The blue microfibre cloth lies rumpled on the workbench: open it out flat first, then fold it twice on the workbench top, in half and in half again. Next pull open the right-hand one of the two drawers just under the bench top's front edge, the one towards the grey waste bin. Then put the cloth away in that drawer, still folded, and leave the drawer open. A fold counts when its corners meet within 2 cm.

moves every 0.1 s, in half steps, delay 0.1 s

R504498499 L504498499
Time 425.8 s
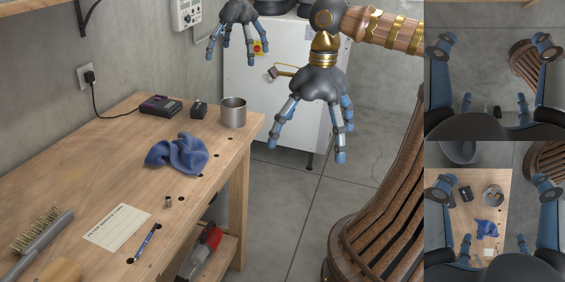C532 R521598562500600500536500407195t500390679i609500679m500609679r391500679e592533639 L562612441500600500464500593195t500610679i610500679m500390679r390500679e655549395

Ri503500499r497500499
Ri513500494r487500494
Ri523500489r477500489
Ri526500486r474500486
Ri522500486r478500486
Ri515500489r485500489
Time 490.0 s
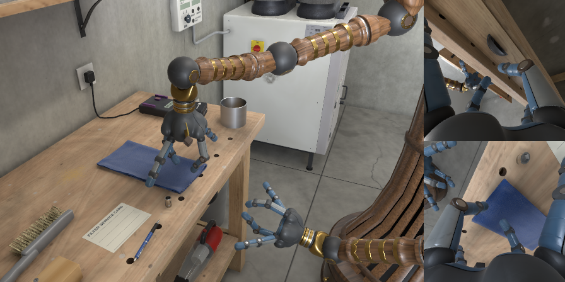C532 R481653465497600501420498560045t500468679i646500657m500532679r354500657e557597538 L526701467412472538475596513030t500525678i646500657m500475679r354500658e653650398

R515536500498510494500 L487516512498502507500
R511540501 L497506505
R506536500
R504520501
L500498500500500500500
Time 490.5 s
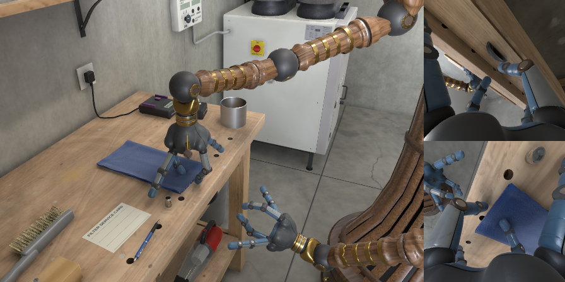C532 R482661465499600500423499564044t500468679i646500657m500532678r354500657e558601537 L524703469413469539472595513030t500525678i646500657m500475679r354500658e649652403

hold
R504508501499500498500
hold
Rm500502502
L498500501
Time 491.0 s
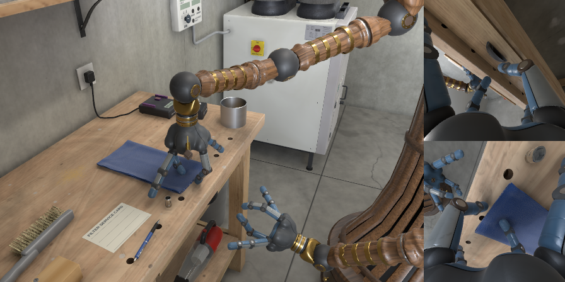C532 R482661465499600501423499564044t500468679i646500657m500531678r354500657e558601537 L524703469413469539472595513030t500525678i646500657m500475679r354500658e649652403

hold
Rm500502502
hold
Rm500502503
Rt500501500m500503503
Rt500505500m500502501
Rt500505500
Rt500505500
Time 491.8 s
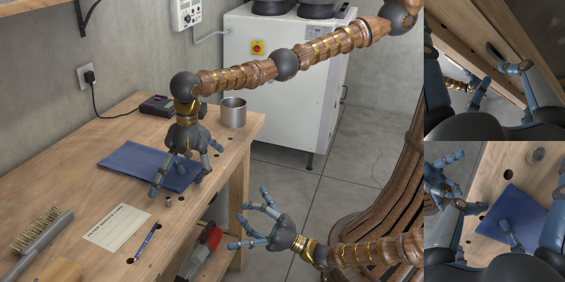C532 R482661465499600501423499564041t500470679i646500657m500532678r354500657e558601537 L524703468413469539472595513030t500525678i646500657m500475679r354500658e649652403

Rt500505500
Rt500505500
Rt500505500
Rt500505500
Rt500505500
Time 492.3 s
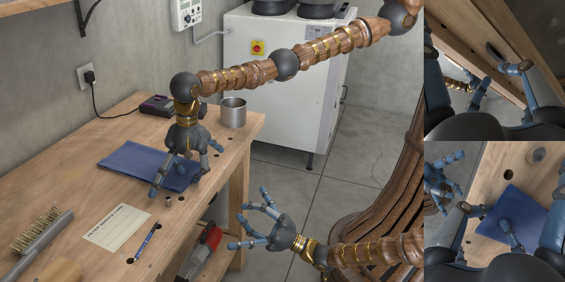C532 R482661465499600501423499564034t500478679i646500657m500532678r354500657e558601537 L524703469413469539472595513030t500525678i646500657m500475679r354500658e649652403

Rt500505500
Rt500506500
Rt500506500
Rt500506499
Rt500506499
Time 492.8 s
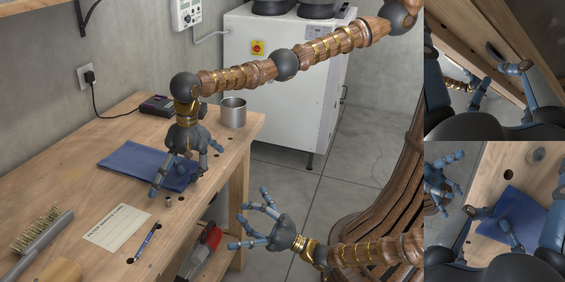C532 R482661465499600501423499564025t500486679i646500657m500532678r354500657e558601537 L524703469413469539472595513030t500525678i646500657m500475679r354500658e649652403

Rt500505500
Rt500505500
Rt500505500
Rt500506501
Rm500500501
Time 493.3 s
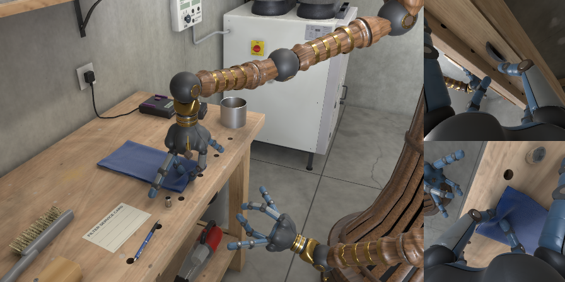C532 R482661465499600501423499564018t500494679i646500657m500532678r354500657e558601537 L524703469413469539472595513030t500525678i646500657m500475679r354500658e649652403

Rt500512491i496500504m500483493r504500504
Rt500522482i493500506m500469483r507500506
Rt500524478i493500506m500463477r507500506
Rt500522482i492500506m500468480r508500506
Ri492500506m500469481r508500506
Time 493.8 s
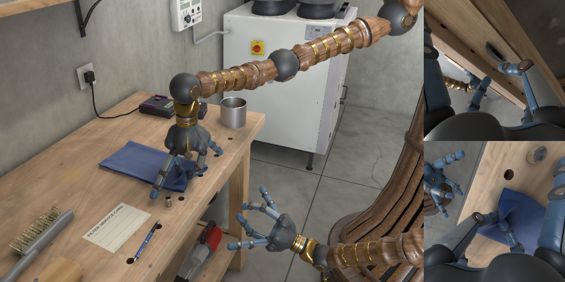C532 R482662465500600500423499564002t500502675i640500663m500524674r360500663e558601537 L524703469413469539472595513030t500525678i646500657m500475679r354500658e649652403

Ri492500506r508500506
Ri492500505r508500505
Ri492500505r508500505
Ri492500505r508500505
Ri492500505r508500505
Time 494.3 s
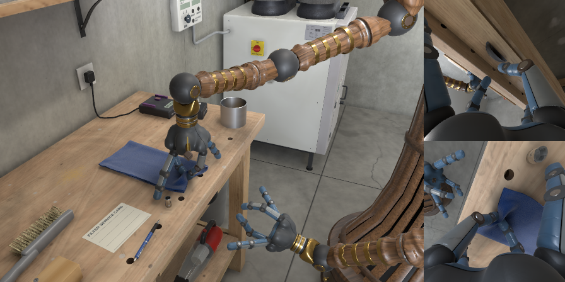C532 R482662465500600500423500564002t500502675i628500671m500524674r373500671e558601537 L524703468413469539472595513030t500525678i646500657m500475679r354500658e649652403

Ri493500504
Rr503500501
Rr501500500
Ri498500501r501500500
Rr503500501
Rr504500501
Ri499500500r504500501
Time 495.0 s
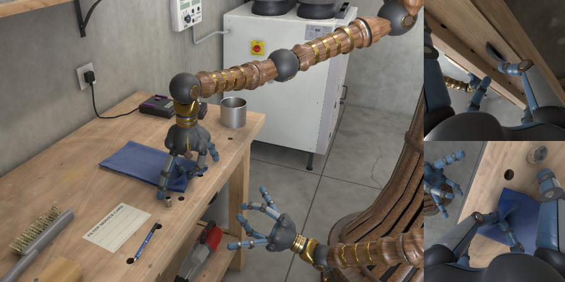C532 R482662465500600500423500564002t500502675i618500676m500524674r384500677e558601537 L524703469413469539472595513030t500525678i646500657m500475679r354500658e649652403

Rr502500501
Ri499500500
Ri497500501
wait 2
R494480506501500502500
R485458511503500503500
R481446514504500505500
R477446515504500507500
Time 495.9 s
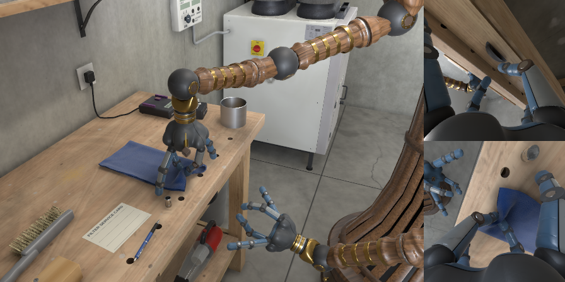C532 R480657466498600502423497564002t500502675i615500677m500523674r384500677e557597536 L524703468413469539472595513030t500525678i646500657m500475679r354500658e649652403

R469448520505500509500
R463450522505500511500e496448480
R454454529507500515500e495450485
R447460533508500519500e498458486
R443472534508500520500e502470485
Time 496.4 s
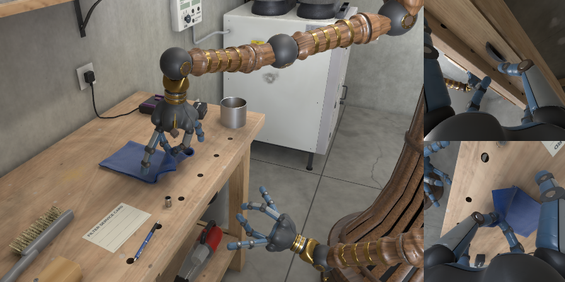C532 R468643472488599507424486563002t500502675i615500677m500524674r384500677e555586535 L524703468413469539472595513030t500525678i646500657m500475679r354500658e649651404

R442488535510502524500e501484491
R440502535511502528500
R442514535509500529500
R447522531506500527500
R452526529505502524500
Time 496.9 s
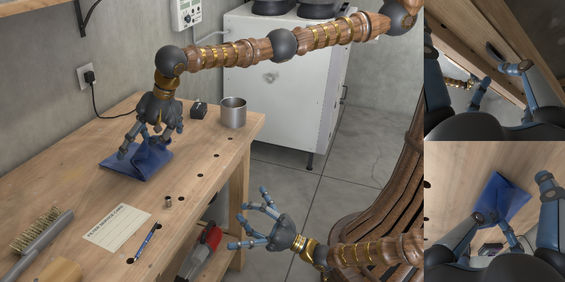C532 R450643482466593516430464562002t500502675i615500677m500524675r384500677e555587537 L524703469413469539472595513030t500525678i646500657m500475679r354500658e649652403

R458528527503502522500
R463530524502500520500
R463532524501500518500
R467528521501500518500
R481516514500500513500
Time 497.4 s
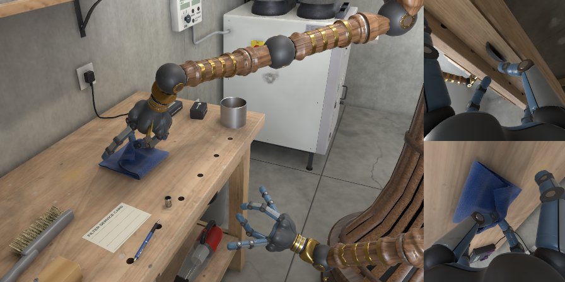C532 R437651489451585520439450562002t500502675i615500677m500524675r384500677e555592540 L524703469413469539472595513030t500525678i646500657m500475679r354500658e649652403

Rm500468480
hold
hold
hold
hold
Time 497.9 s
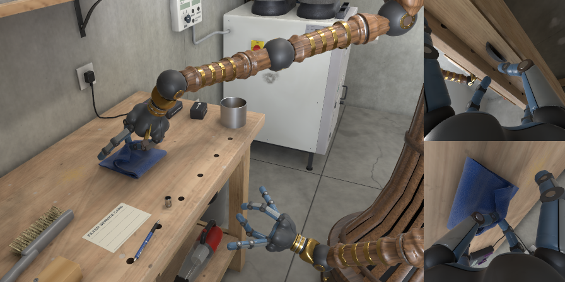C532 R435652490448583519441448562002t500502675i615500677m500524675r384500677e555594541 L524703469413469539472595513030t500525678i646500657m500475679r354500658e649652403

R503500503
R503502503
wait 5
Rt500517486i503500499m500471482r497500499
Rt500498496i515500492m500484492r486500492
Rt500477503i524500486m500500501r483500491
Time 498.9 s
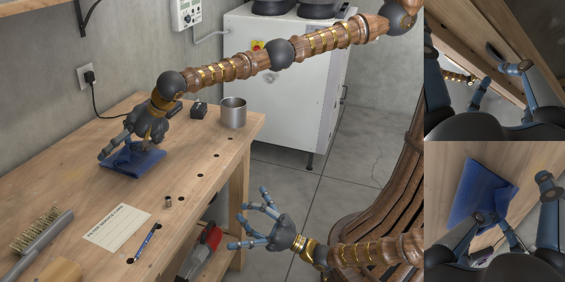C532 R435653490448583519441448562002t500502675i617500677m500524675r383500676e555594541 L524703469413469539472595513030t500525678i646500657m500475679r354500658e649652403

Rt500472504i522500486m500507504r479500487
Rt500472504i516500488m499511505r482500487
Rt500485502i509500492m499508504r488500490
Rt500496501m500503501r493500494
Rt500501500
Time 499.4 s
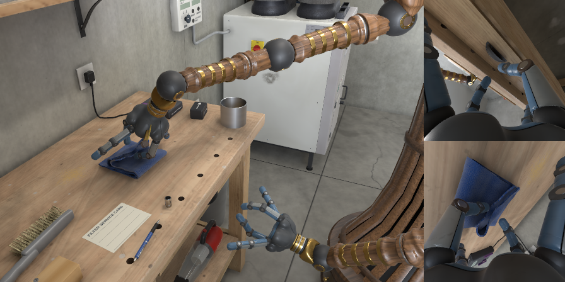C532 R435653490448583519441448562042t500468679i644500659m500530679r357500660e555594541 L524703469413469539472595513030t500525678i646500657m500475679r354500658e649652403

Rt500502500
hold
hold
R503498503
R497498505501500502500
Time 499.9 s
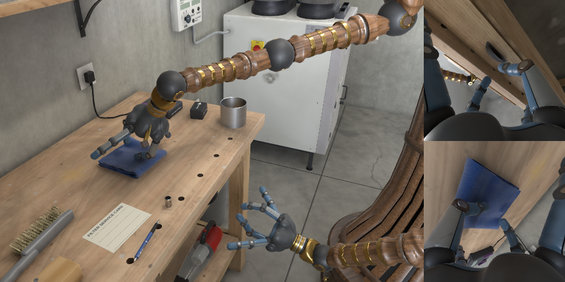C532 R435653490448583519441448562040t500470679i646500657m500530679r354500658e555594541 L524703469413469539472595513030t500525678i646500657m500475679r354500658e649652403

R490498509500500506500
R481496514497500511500
R471498521496500514500
R467498523496500514500
R466498525496500516500
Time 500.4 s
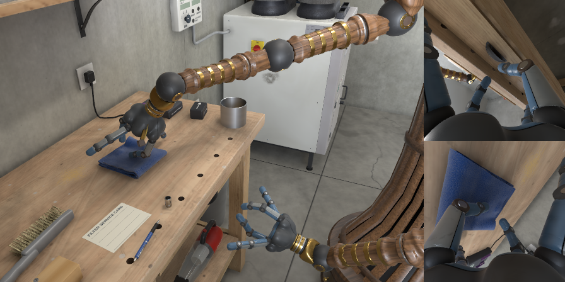C532 R428653493441579518446444563040t500470679i646500657m500530679r354500658e554595543 L524703469413469539472595513030t500525678i646500657m500475679r354500658e649652403

R465490523495500516500
R465480523495500516500
R476468516498500513500
R492454509
R510438499501498498500e494464495 L502498499
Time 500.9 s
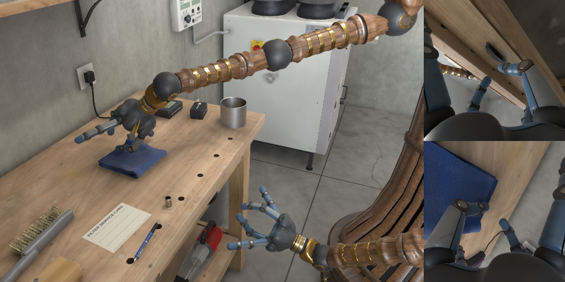C532 R419648498432571516453440565040t500470679i646500657m500530679r354500658e553594547 L524703469413469539472595513030t500525678i646500657m500475679r354500658e649652403

R526428490503500489500
R528440487502500487500
R520472492m500499500
hold
hold
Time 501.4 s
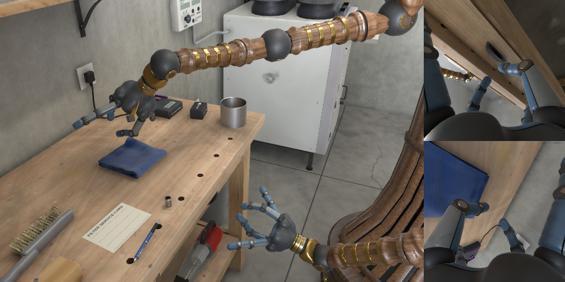C532 R423635496437575517449442564040t500470679i646500657m500530679r354500658e552588547 L524703468413469539472595513030t500525678i646500657m500475679r354500658e649652403

hold
R525500492501490489500t500496500m500504500 L471486515
R544504487499480477500 L442476528
R550508487498478473500 L435474533
R552510484500476473500 L440476529
